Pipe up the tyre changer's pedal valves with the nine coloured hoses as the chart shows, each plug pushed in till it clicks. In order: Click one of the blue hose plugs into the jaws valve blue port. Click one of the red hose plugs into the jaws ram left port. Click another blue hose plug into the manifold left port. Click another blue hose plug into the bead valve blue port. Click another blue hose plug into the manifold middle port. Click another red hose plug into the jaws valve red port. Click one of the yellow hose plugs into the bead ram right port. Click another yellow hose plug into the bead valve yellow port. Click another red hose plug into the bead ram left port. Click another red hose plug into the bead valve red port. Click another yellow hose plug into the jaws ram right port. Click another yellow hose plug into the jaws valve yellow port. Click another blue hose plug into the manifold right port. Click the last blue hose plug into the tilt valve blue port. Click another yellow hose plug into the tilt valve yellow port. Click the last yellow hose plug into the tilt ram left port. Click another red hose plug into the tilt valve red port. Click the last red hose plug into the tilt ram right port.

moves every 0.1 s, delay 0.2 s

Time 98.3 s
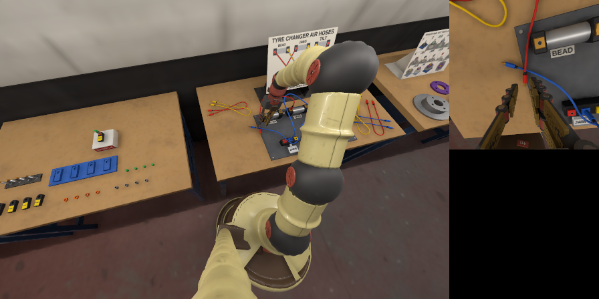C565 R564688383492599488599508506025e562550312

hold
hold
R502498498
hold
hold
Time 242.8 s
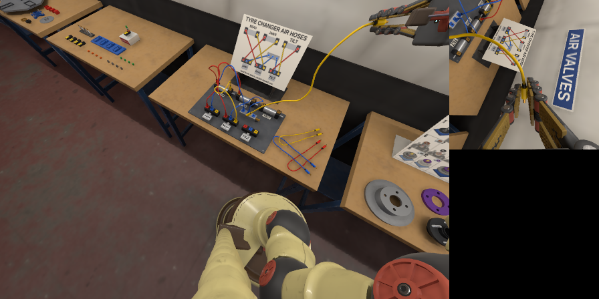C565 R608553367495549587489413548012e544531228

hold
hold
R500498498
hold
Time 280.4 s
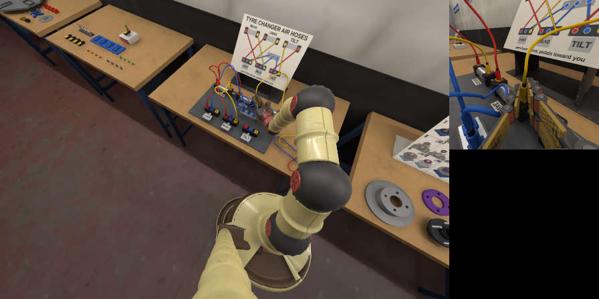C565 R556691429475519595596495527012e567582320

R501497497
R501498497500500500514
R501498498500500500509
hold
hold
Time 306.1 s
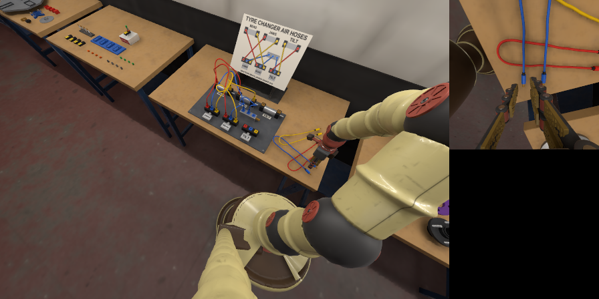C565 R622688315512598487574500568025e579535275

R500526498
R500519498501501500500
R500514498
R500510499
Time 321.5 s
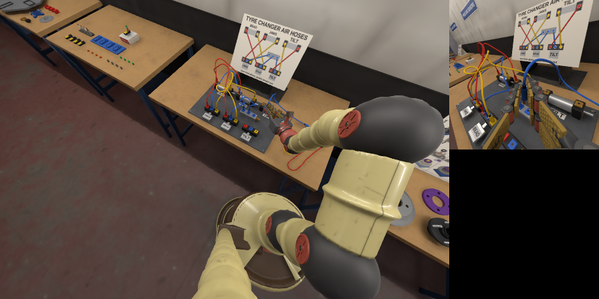C565 R562663387476524594596516521012e567548278

R494521512504499492500
R497511506502499495500
R500502502
hold
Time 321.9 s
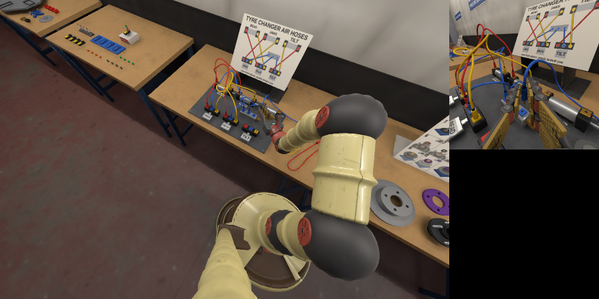C565 R559675394476520595597500525012e567561292

R501498499
hold
hold
hold
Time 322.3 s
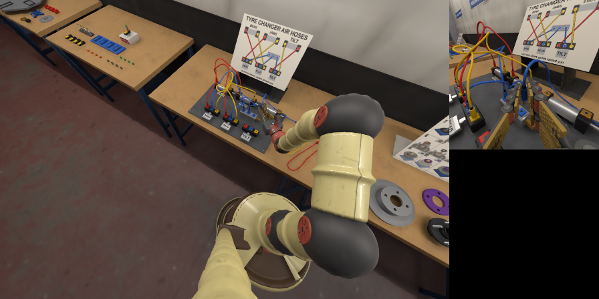C565 R559675394476521595597499525012e567562293

R502498499
hold
hold
hold
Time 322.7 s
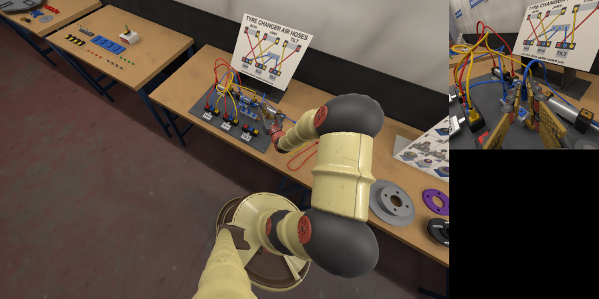C565 R559675394476521595597499525012e567562293

hold
hold
hold
hold
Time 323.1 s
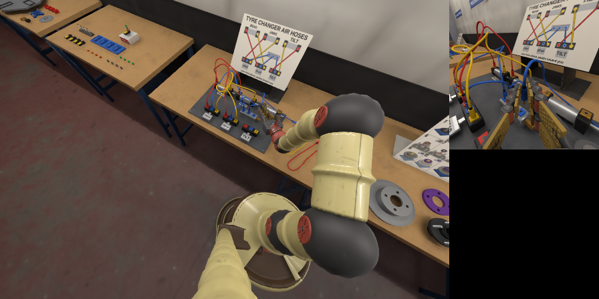C565 R559675394476521595597499525012e567562293

hold
hold
hold
hold
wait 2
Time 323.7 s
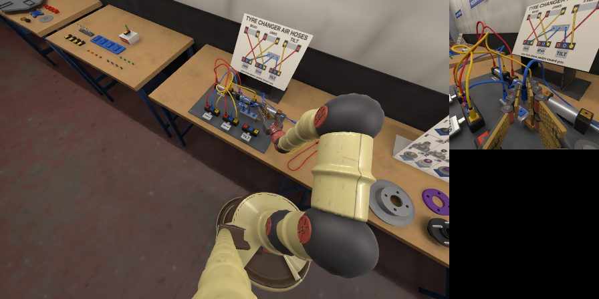C565 R559675394476521595597499525012e567562293

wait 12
R500501499
R496511499
R492522500
R491526502
R494522505
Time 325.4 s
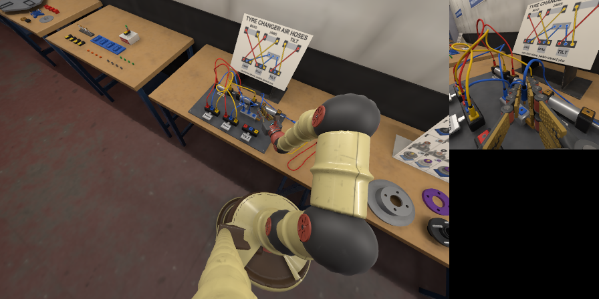C565 R558678395476521595597499525012e567564295

R496515507
R497509509
R498504509
R498502509
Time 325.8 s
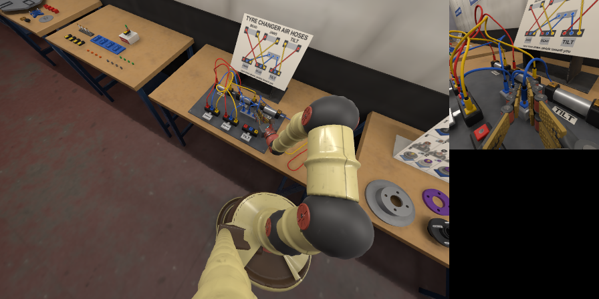C565 R555687397476521595597499525012e567572301

R499501506
R500500503
R501499500
hold
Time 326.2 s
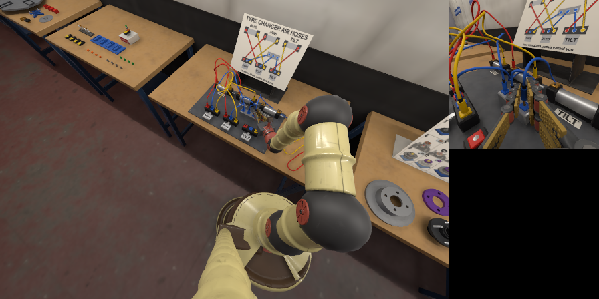C565 R554688401476521595597499525012e566574304

hold
hold
hold
R500498498
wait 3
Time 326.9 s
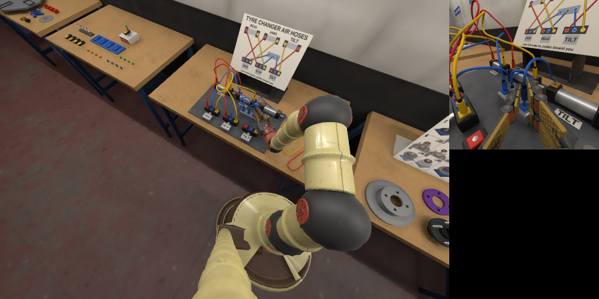C565 R554689401476521595597499525012e566574304

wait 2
R501499499
R502501499
R502502499
R501502499
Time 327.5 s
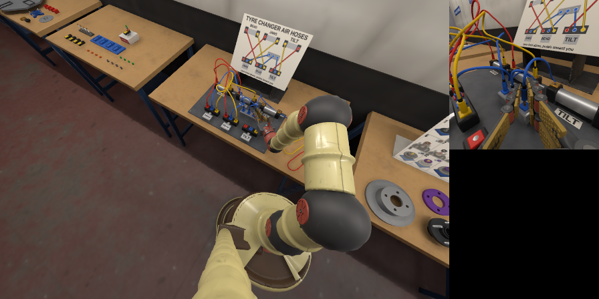C565 R554689401476521595597499525012e566574304

R500501499
R500501498
hold
R501500499
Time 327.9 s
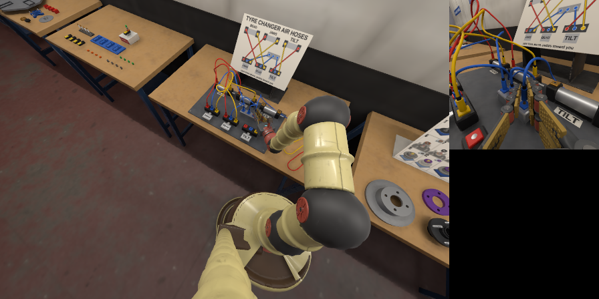C565 R554690401476521595597499525012e566575305

hold
hold
R501503499
R501507499
R501511499
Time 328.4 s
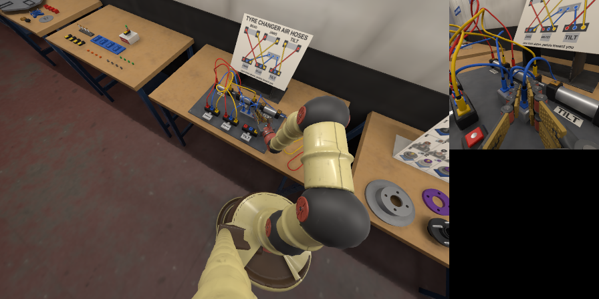C565 R554690401476521595597499525012e566576305

R501511499
hold
R501506499
hold
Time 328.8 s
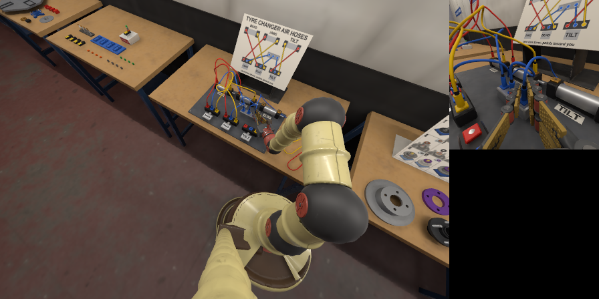C565 R554693402475519595597499525012e567579308

hold
R501502499
R501499499
R501498499
R501497498
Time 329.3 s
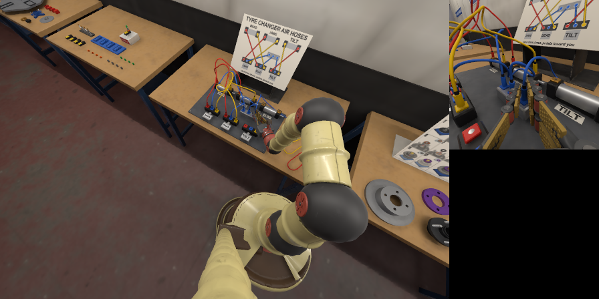C565 R555693402475519595597499525012e567579308

hold
R501497498
hold
hold
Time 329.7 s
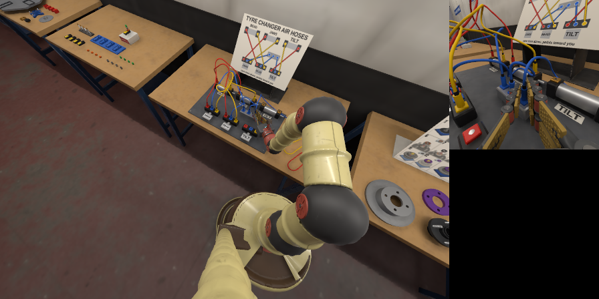C565 R554693401476521595597499525012e567578306

R501498499
R501498499500500500515
R501499499500500500509
hold
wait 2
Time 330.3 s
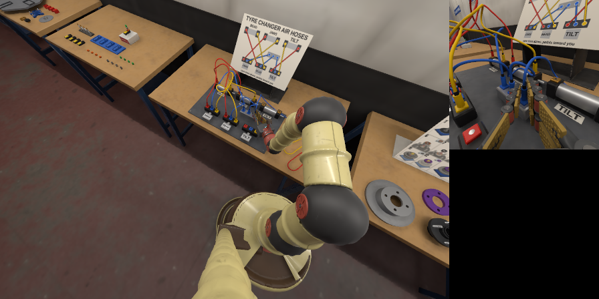C565 R554693401476521595597499525012e567578307

hold
R501497498
R502496492
R504494485
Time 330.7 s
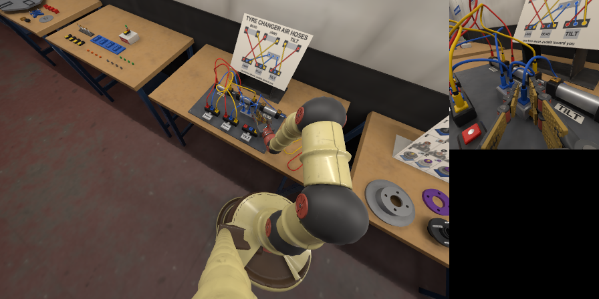C565 R554693401476521595597499525021e567578307

R508489475
R512481469500498500504
R519471465498493500500
R526463466496488499500
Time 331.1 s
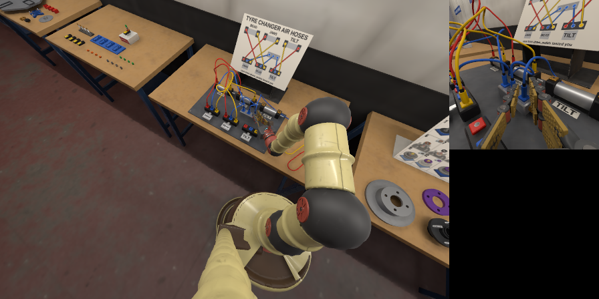C565 R556691396476521595597499525021e568576303

R538461476490484496500
R547466487484482493500
R554473499479483490500
R556482504477484487500
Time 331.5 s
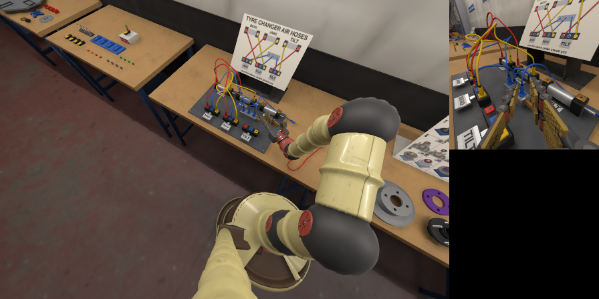C565 R565679384464527589593500538025e577561290

R553487507476486484500
R549490507475487482500
R543493510476489480500
R539496512476490479500
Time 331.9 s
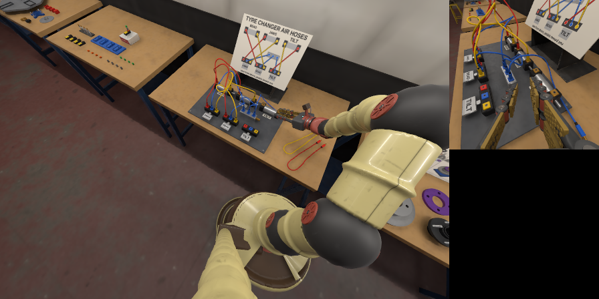C565 R585671384452557567581500558025e584548285

R534500515477491478500
R530503517478491477500
R526506518478492476500
R523507518479492475500
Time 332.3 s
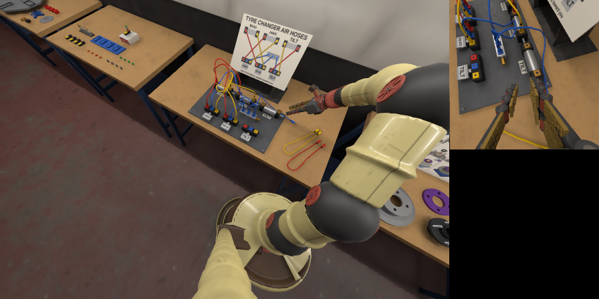C565 R601670388464586536572501570025e585545292

R520509517480493475500
R518512515482493476500
R516518513485494479500
R513524512489496484500
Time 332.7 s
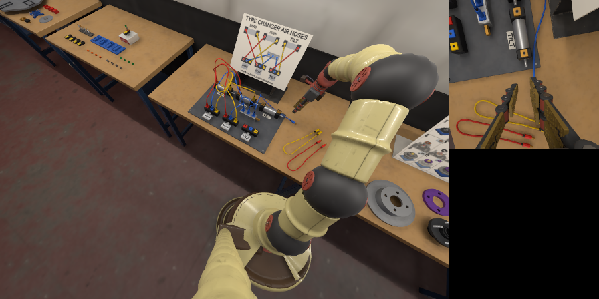C565 R611673395491599506563501577025e582552306

R509527508494498490500
R506526504
R503516501
hold
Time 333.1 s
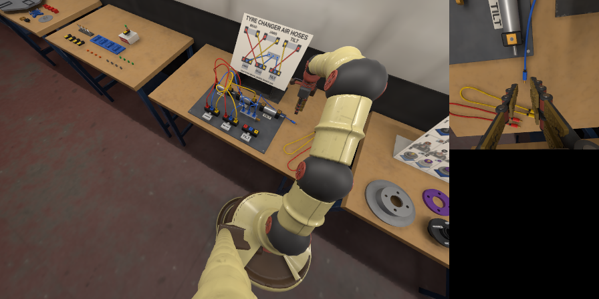C565 R616681399512599490559501581025e580563318

hold
hold
R499499499
hold
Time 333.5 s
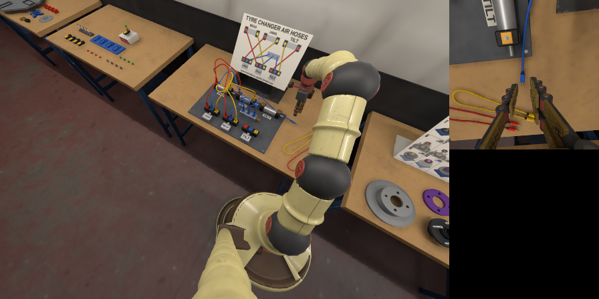C565 R617687400514598489559500581025e580565320

hold
hold
R499499499
hold
hold
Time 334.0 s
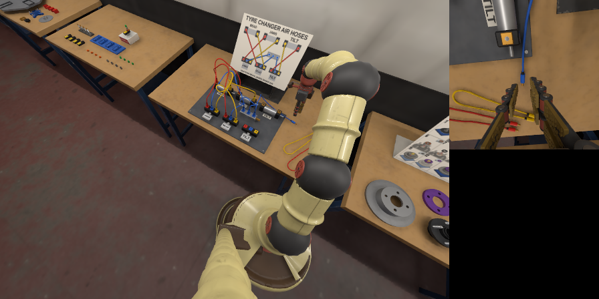C565 R617687400515598490559500581025e580565320

hold
R500511498500502500500
R500524497501505501500
R500533497501506502500
R501530498502506502500
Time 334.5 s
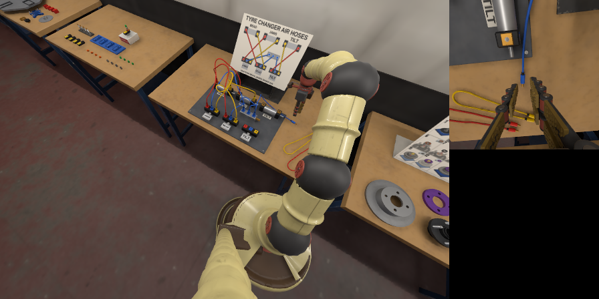C565 R617688400515598490559500580025e580566321

R500525497
R500519497
R500514498
R500511499
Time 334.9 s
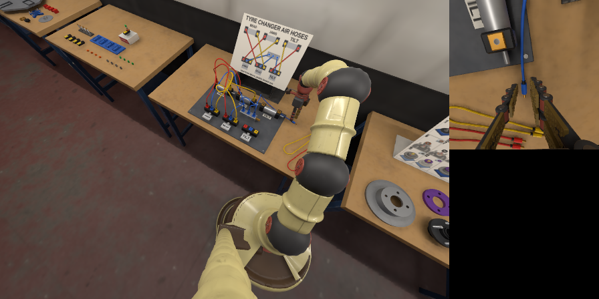C565 R617700399512599490565500576025e582572324

R500505499
hold
hold
R500500499
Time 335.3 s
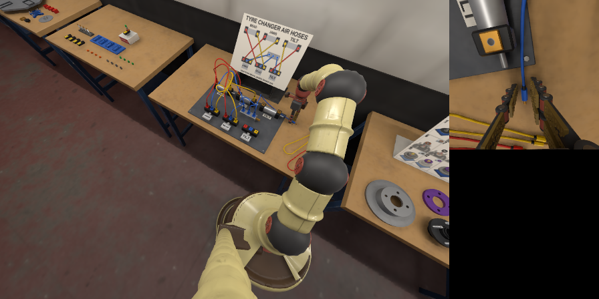C565 R617706399512599490565500576025e583575325

R500502499
hold
hold
R500501498
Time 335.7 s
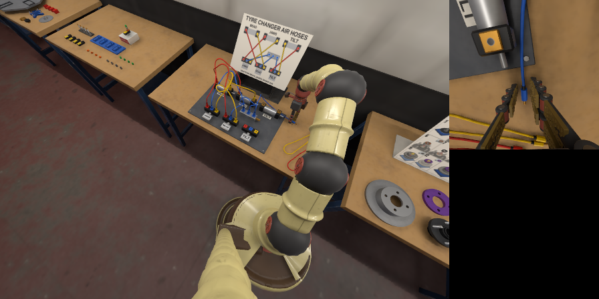C565 R617707399512599490565500576025e583575325

R501500497499500500475
hold
hold
hold
hold
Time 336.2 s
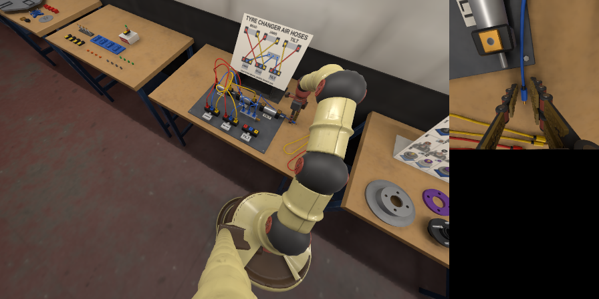C565 R617706399512599490565500576025e583575325

hold
hold
hold
R500499498
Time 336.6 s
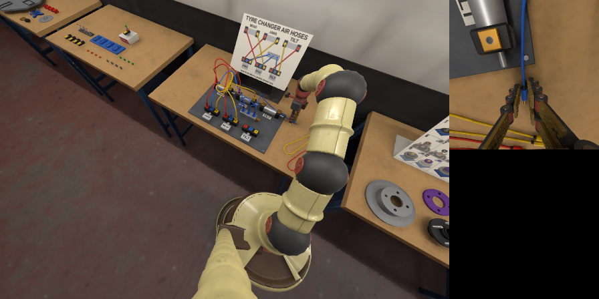C565 R617707399512599490565500576013e583575325

R500496498
R500492498
R500484499
R500476500
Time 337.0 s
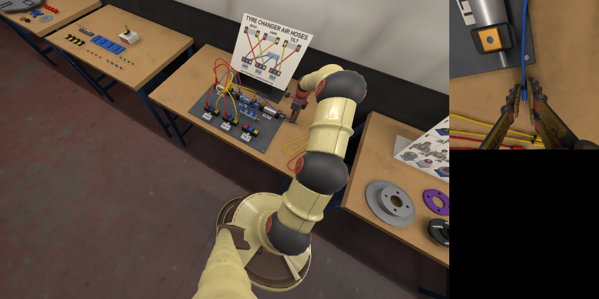C565 R617707399512599489565500576012e583575325

R499469500
R498465500
R497464501
R497468501
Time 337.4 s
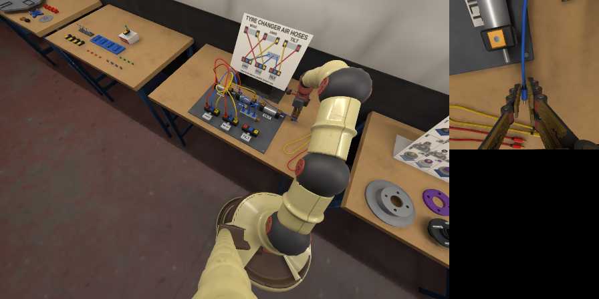C565 R617699399512599490565500576012e582570323

R498481501
hold
R500499499
hold
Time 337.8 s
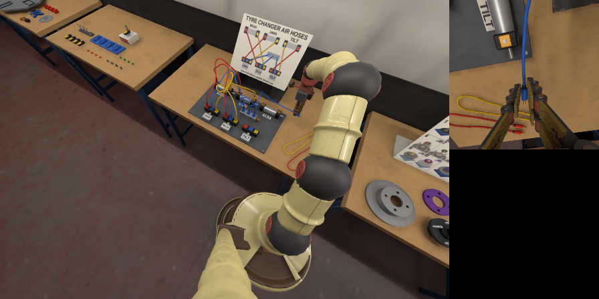C565 R616687400512599490565500576012e581565320

hold
hold
hold
R500498499
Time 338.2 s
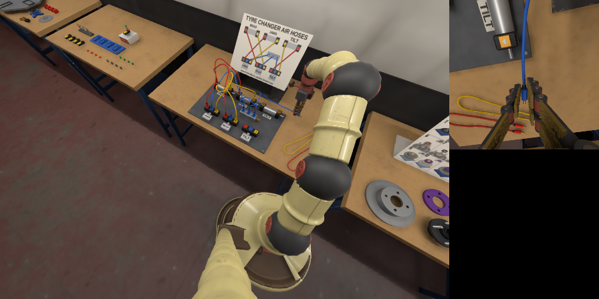C565 R616687400512599489565500576012e580565320

hold
hold
hold
hold
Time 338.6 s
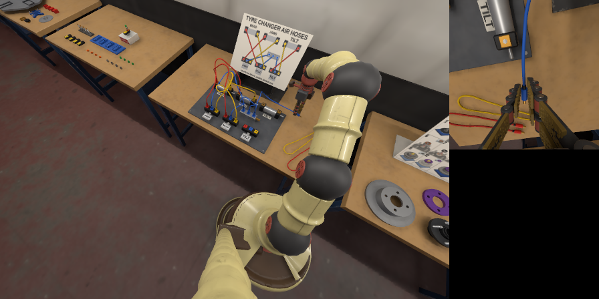C565 R616687400512599490565500576012e580565320

R499482497502500501500
R497464495505501503500
R494445492508501508500
R491438487509501515500
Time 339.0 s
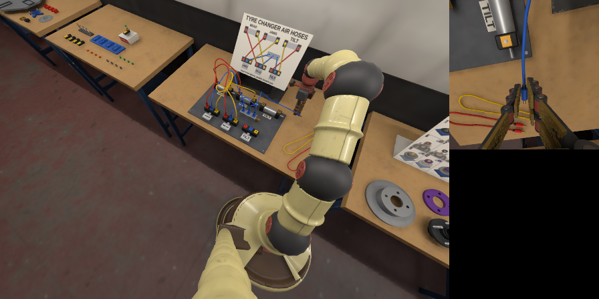C565 R616686399511599490565500576012e580564318

R490433486512501521500
R488433485515501525500
R485434483518500527500
R482435481520500527500
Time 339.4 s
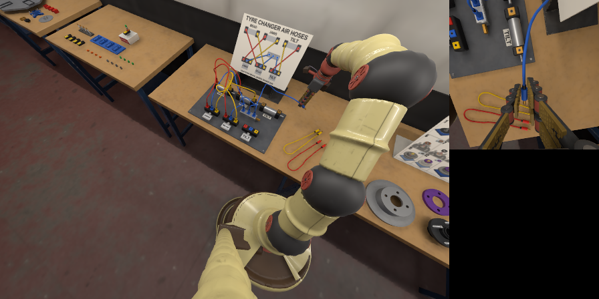C565 R612659395491599507566501575012e581549304

R474440476521500526500
R466448472521500526500
R457457467521500525500
R452462464521501524500
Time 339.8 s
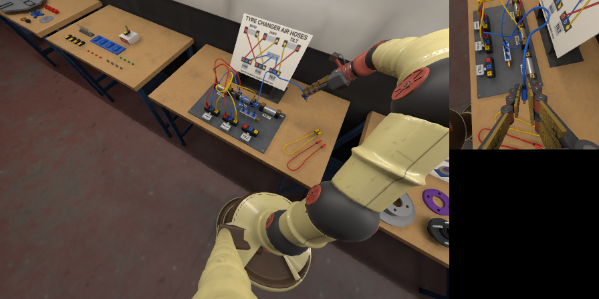C565 R603635387458585533566504575012e581537284

R449465462522503523500
R448467461523505522500
R447475462523508521500
R446487465522511520500
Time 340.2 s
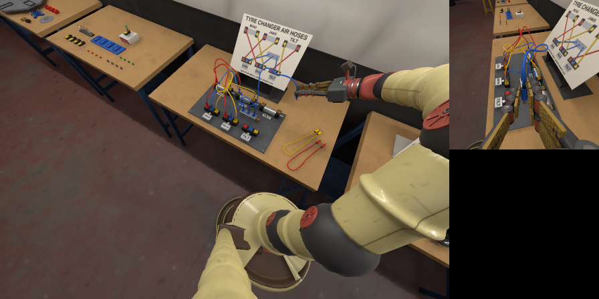C565 R587622376439559553567502574012e574530266

R447509472518512519500
R450530478513512518500
R455546485507513515500
R463554490504514511500
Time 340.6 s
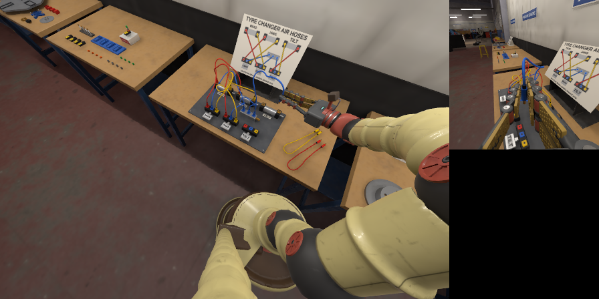C565 R564618362439520577578501562012e564528252

R475561496501516504500
R488566502499517498500
R499568508497516493500
R504565512496513490500
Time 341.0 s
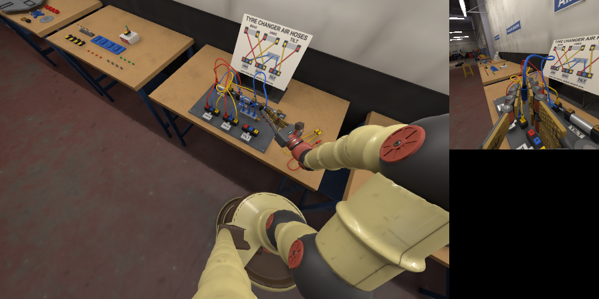C565 R551641360454508588589508545012e566536261

R504556514496509491500
R502546513496506494500
R500536511496503497500
R499527509497500498500
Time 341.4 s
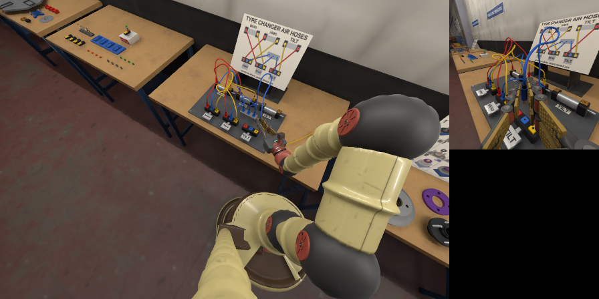C565 R552663364469516594595499532012e568549280

R499515505
hold
hold
hold
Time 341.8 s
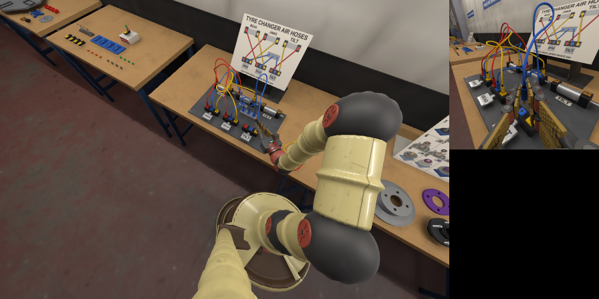C565 R551675368471520594595497530012e568557289

hold
hold
R501499500
R502499500
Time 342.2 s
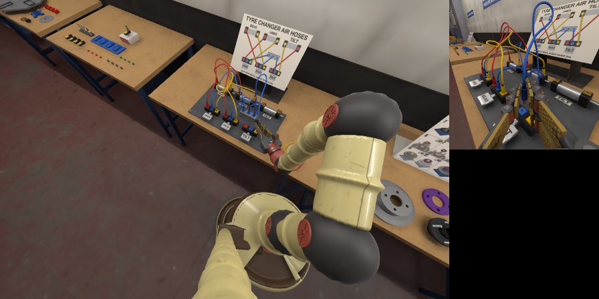C565 R551675368471521594595497530012e568557290

hold
hold
hold
R497510500
R494522500
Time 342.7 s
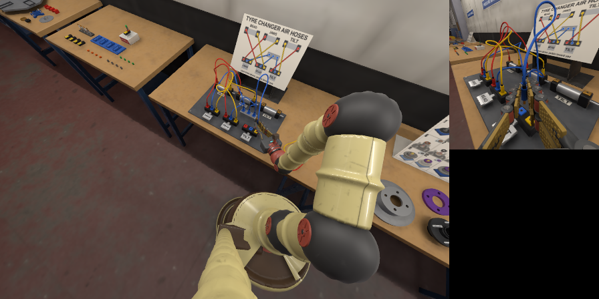C565 R552675368471521594595497530012e569558290

R493527502
R495521505
R496514507
R497509508
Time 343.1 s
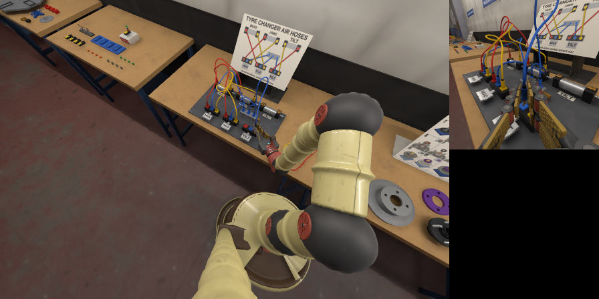C565 R550683369471520594595498530012e568564296

R497505510
R497503510
R499501507
R500500502
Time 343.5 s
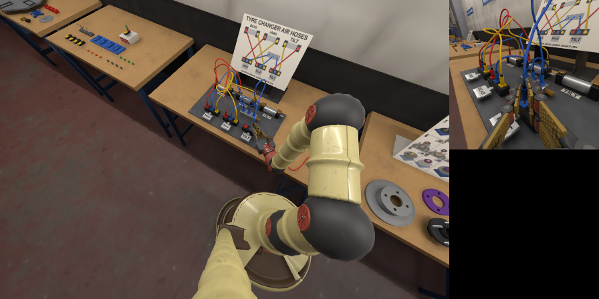C565 R548688372471520594595497530012e567569301

hold
hold
hold
hold
